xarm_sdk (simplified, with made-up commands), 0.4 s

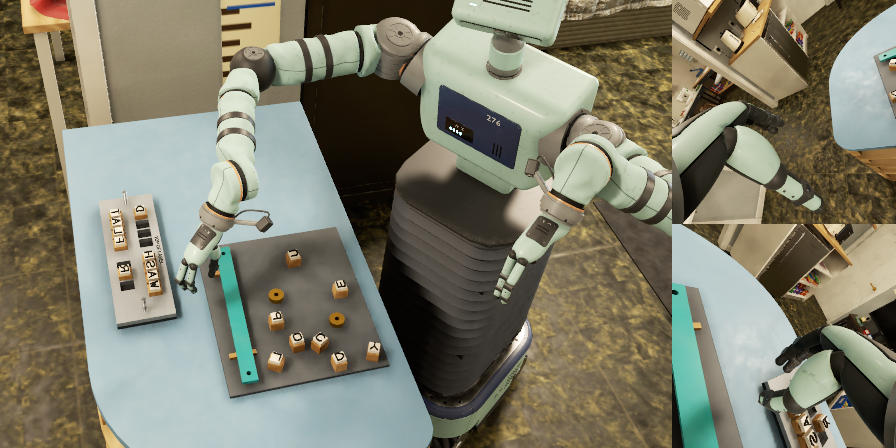R 684 -207 106, 0 0 -100, 100 -4 0, 34, tips 13 16 105, 18 62 106, 4 63 105. L 484 284 336, 0 0 -100, -100 0 0, 81, tips 13 10 103, 18 -89 104, 3 -90 105. Base. Camera 1359 541 1308, -57 -39 -72, -63 77 8
right.set_servo_cartesian([684.3, -207.2, 106.1, 179.8, 0.2, 87.8])
right.set_gripper_position(360)
right.move_thumb(12.9, 15.7, 104.6)
right.move_index(17.5, 62.4, 105.8)
right.move_middle(3.7, 62.6, 105.3)
left.set_servo_cartesian([483.5, 283.7, 335.9, 179.9, -0.1, -89.9])
left.set_gripper_position(850)
left.move_thumb(12.7, 10.3, 103.3)
left.move_index(17.8, -89.0, 104.3)
left.move_middle(3.4, -89.5, 105.2)
base.move(0.0, 0.0, 0.0)

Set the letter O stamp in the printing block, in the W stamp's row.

right.set_servo_cartesian([669.9, -164.5, 105.8, 179.9, 0.0, 104.2])
right.set_gripper_position(359)
right.move_thumb(13.1, 15.6, 104.5)
right.move_index(17.5, 61.9, 105.8)
right.move_middle(3.7, 62.7, 105.3)
left.set_servo_cartesian([483.8, 283.6, 335.9, 179.9, -0.1, -89.9])
